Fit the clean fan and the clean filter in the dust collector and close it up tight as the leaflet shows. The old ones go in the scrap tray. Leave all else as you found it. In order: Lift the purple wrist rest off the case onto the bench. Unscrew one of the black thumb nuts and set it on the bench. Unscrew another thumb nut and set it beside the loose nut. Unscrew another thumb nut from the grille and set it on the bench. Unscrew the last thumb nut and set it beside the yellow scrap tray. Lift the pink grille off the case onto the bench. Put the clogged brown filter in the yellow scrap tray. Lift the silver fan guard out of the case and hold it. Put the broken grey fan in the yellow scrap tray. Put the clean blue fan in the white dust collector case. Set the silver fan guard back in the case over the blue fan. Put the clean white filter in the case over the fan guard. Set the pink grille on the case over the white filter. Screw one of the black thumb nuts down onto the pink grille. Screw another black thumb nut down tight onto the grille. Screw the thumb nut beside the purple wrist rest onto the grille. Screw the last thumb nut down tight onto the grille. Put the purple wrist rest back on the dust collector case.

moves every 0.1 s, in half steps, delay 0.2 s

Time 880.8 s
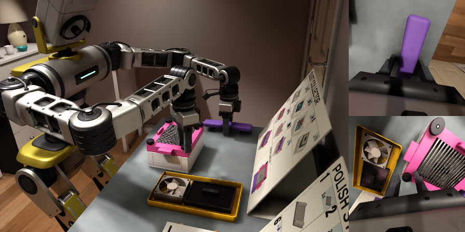C525 R500615442499600500467500594036e453569389 L543635504500600500536500593058e501579562

R500500500500500500496
hold
R500500500500500500496
hold
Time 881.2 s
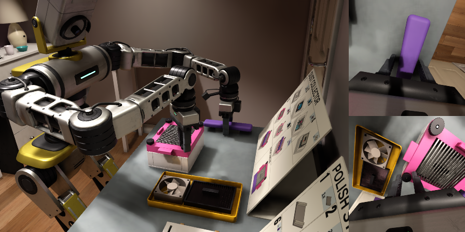C525 R500615442499600500467500594028e453569389 L543635504500600500536500593058e501579562

R500500500500500500496
hold
R499500502502500501496
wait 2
R500500500500500500500
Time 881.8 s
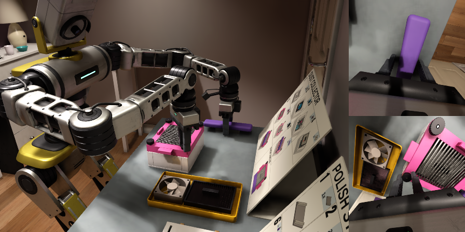C525 R500615442499600500467500595023e453569389 L543635504500600500536500593058e501579562

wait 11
R500500500500504500500
R500500500500512500500
R500500500500518500500
R500500500500518500500
R500500500500514500500
